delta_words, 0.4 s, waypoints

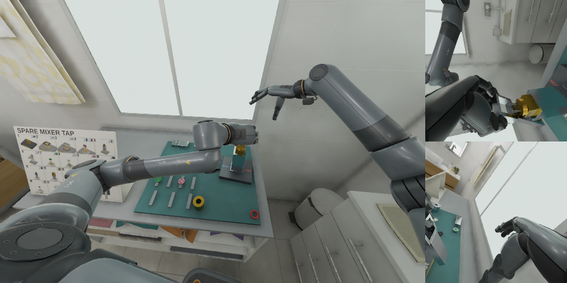R 221 312 546, -27 94 21, -73 -34 59, 96, tips 17 -13 122, 29 106 123, 6 107 125, -18 107 121. L 118 361 417, 15 60 78, -99 11 11, 34, tips 19 -20 123, 27 -81 125, 6 -60 120, -14 -43 56. Base. Head 15 43. Camera 598, 0 68 74, 100 0 0

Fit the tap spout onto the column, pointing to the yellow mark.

R up 1 near 1t500500500i500500500m500500500r500500500 L left 7 down 21 away 1 tipaway 12 cw 8 tipright 3 close 15t504473493i498527495m500500500r500500500 B500500500
